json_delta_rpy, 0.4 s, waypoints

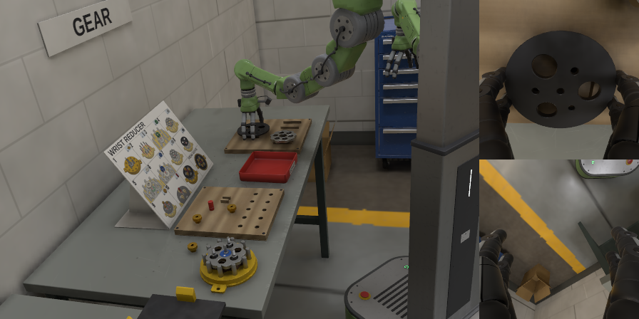R 377 -372 144, 0 0 -100, 0 100 0, 126, tips 18 -74 147, 18 74 147, -18 74 147, -18 -74 147. L 632 235 15, 0 0 -100, -63 77 0, 126, tips 18 73 146, 18 -69 147, -18 -69 147, -18 73 146. Base. Camera -869 1191 761, 78 -45 -44, -55 -82 -14

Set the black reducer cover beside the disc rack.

{"right": {"position": {"x": -0.1, "y": 0.0, "z": 0.1}}, "left": {"position": {"x": 0.1, "y": -0.1, "z": 0.1}, "rotation": {"roll": 0.1, "pitch": 0.0, "yaw": 0.0}, "thumb": {"thumb_x": 0.1, "thumb_y": 5.1, "thumb_z": -1.4}, "index": {"index_x": 0.0, "index_y": -4.7, "index_z": -0.3}, "middle": {"middle_x": 0.0, "middle_y": -4.7, "middle_z": -0.4}, "ring": {"ring_x": 0.0, "ring_y": 5.0, "ring_z": -0.5}}, "base": {"forward": -0.1, "left": 0.1, "turn_left": 0.0}}
